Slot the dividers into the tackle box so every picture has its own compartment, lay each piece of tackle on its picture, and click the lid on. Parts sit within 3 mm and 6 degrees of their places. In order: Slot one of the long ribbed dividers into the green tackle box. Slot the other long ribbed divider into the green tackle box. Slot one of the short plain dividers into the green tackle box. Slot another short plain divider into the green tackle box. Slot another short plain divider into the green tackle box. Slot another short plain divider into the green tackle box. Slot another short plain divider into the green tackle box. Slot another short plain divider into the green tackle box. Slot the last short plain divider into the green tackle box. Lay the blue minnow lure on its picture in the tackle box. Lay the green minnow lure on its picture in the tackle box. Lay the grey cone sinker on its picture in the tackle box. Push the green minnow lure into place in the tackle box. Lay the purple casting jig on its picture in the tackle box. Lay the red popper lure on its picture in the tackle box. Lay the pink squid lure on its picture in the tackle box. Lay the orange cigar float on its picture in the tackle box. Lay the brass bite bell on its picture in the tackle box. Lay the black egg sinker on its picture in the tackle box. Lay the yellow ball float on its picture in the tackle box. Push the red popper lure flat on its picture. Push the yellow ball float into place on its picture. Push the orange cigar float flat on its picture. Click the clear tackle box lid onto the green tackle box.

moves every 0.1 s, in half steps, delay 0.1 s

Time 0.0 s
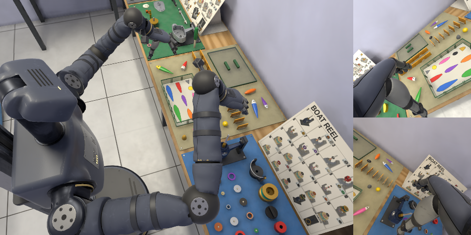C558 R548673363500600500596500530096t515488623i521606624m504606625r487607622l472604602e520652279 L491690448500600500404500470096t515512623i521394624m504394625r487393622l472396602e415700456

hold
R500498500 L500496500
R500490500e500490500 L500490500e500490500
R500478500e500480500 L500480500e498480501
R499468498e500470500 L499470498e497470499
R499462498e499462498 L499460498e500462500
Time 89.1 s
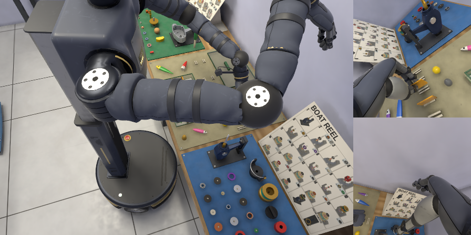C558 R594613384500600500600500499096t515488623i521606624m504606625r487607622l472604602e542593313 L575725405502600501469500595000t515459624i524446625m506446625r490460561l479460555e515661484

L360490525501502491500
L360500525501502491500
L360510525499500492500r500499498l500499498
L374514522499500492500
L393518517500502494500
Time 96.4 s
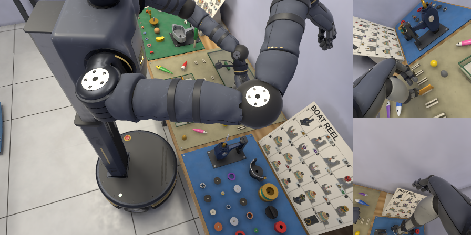C558 R594613384500600500600500499096t515488623i521606624m504606625r487607622l472604602e542593313 L577726412500600499470501595012t515467624i523439626m506440625r490460566l479460559e515658487

hold
hold
L500508500500498500500
L500522500
L500536500500498500500
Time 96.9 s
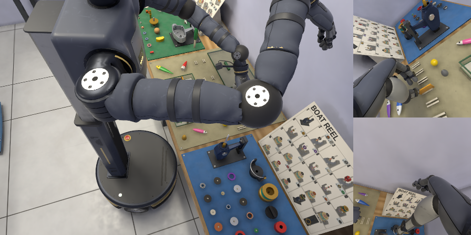C558 R594613384500600500600500499096t515488623i521606624m504606625r487607622l472604602e542593313 L578727412500600500469500595012t515467624i523439626m506440625r490460566l479460559e516658486

L499546498499498498500
L502546499
L500540500
L500526500
L500516500
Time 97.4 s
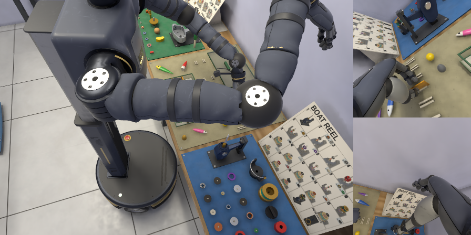C558 R594613384500600500600500499096t515488623i521606624m504606625r487607622l472604602e542593313 L578738412500600500468500595012t515467624i523439626m506440625r490460566l479460559e514663482

L499508498
hold
L500502500
hold
Lt500499500i500502500m500501500
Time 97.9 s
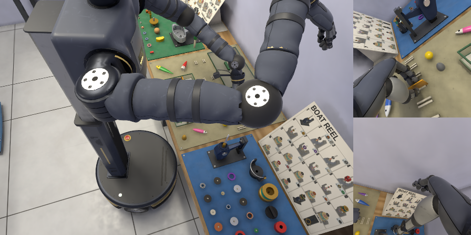C558 R594613384500600500600500499096t515488623i521606624m504606625r487607622l472604602e542593313 L578740412500600500468500595012t515467624i523439626m506440625r490460566l479460559e514664481

Lt500495500i500506500m500505500
hold
Lt500495500i500507500m500505500
Lt500495500i500506500m500505500
L498496501t500495500m500505500
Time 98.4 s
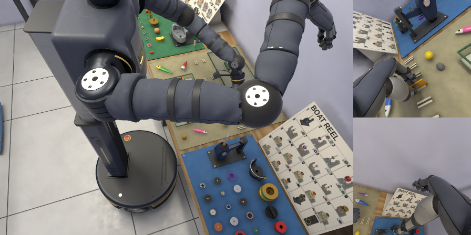C558 R594613384500600500600500499096t515488623i521606624m504606625r487607622l472604602e542593313 L578740412500600500468500595001t515462625i524446626m506446626r490460566l479460559e514664481

L498492501t500497499i500503499m500501499
L500482500t501491496i499505497m500502497r500500498l500500499
L500468500t502485494i498507497m500505496r500500497l500500497e508482514
L494448500t502485494i498507497
L482432503m499506497r500500497
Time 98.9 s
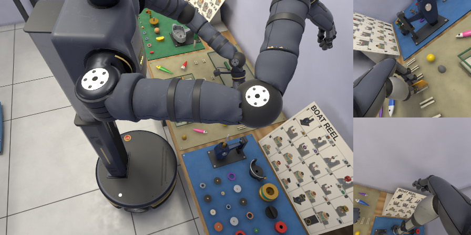C558 R594613384500600500600500499096t515488623i521606624m504606625r487607622l472604602e542593313 L577735412500600500468500595000t515460624i524448626m506446625r490460564l479460557e515662483

L445436508501500497500i498508497r500500497l501499498
L401454514502500493500l501499498
L369476516502502493500t502487495r500500497l500499498
L359488517500502494500
L361496516500502494500r500499497l500500498
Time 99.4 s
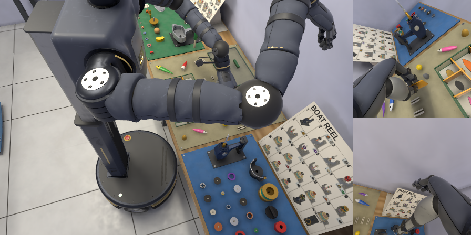C558 R594613384500600500600500499096t515488623i521606624m504606625r487607622l472604602e542593313 L555722415506600501469501595000t515460624i524448626m506446625r490460560l479459554e505656499

L363502516500502494500
L363508516500500494500l500499498
L363512516502500493500
L375514515502502493500r499499499l500499498
L396516514500502494500
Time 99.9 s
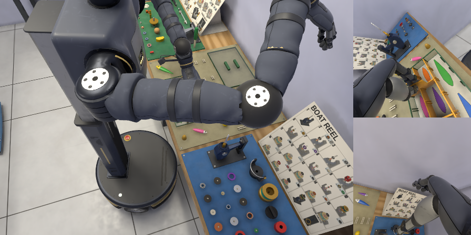C558 R594613384500600500600500499096t515488623i521606624m504606625r487607622l472604602e542593313 L519724419512599501469503595000t515460624i524448626m506446625r490459557l478458552e481653512

L424516509500502496500
L451514506r500499499
L475508503
L490504502
hold
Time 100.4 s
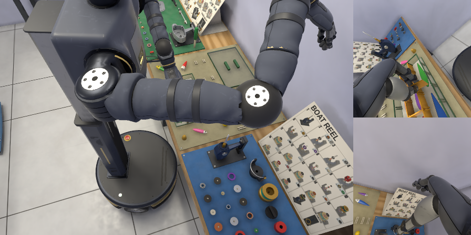C558 R594613384500600500600500499096t515488623i521606624m504606625r487607622l472604602e542593313 L504727421515599501470504595000t515460624i524448626m506446625r490458556l478458551e468651515

hold
hold
L500508500496494500500
L500514500494490500500
L500516500494492500500
L500514500
